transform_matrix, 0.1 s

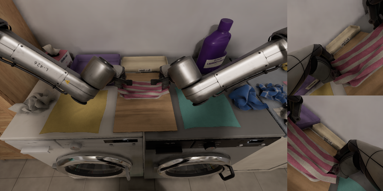R 583 -91 102, 12 0 -99, 99 10 12, 0, tips 18 48 132, 24 63 136, 6 60 135, -11 57 131. L 583 104 100, 12 1 -99, -99 10 -12, 0, tips 18 -48 132, 26 -63 136, 7 -60 134, -11 -57 131. Base. Head 0 49. Camera 134 0 552, 66 0 -76, 0 -100 0
right matrix: -0.095 0.988 0.124 0.583 0.995 0.096 -0.002 -0.091 -0.014 0.123 -0.992 0.102; gripper: 0.000; thumb: 0.018 0.048 0.132; index: 0.024 0.063 0.136; middle: 0.006 0.060 0.135; ring: -0.011 0.057 0.131
left matrix: -0.103 -0.987 0.121 0.583 -0.995 0.104 0.005 0.104 -0.018 -0.120 -0.993 0.100; gripper: 0.000; thumb: 0.018 -0.048 0.132; index: 0.026 -0.063 0.136; middle: 0.007 -0.060 0.134; ring: -0.011 -0.057 0.131
base: 0.000 0.000 0.000
head: 0.000 0.851

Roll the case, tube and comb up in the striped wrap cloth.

right matrix: -0.093 0.971 0.218 0.595 0.995 0.096 -0.002 -0.090 -0.023 0.217 -0.976 0.108; thumb: 0.020 0.067 0.123; index: 0.022 0.049 0.130; middle: 0.006 0.055 0.132
left matrix: -0.101 -0.971 0.219 0.595 -0.995 0.104 0.006 0.103 -0.028 -0.217 -0.976 0.107; thumb: 0.019 -0.065 0.124; index: 0.023 -0.048 0.130; middle: 0.006 -0.057 0.132; ring: -0.011 -0.058 0.131
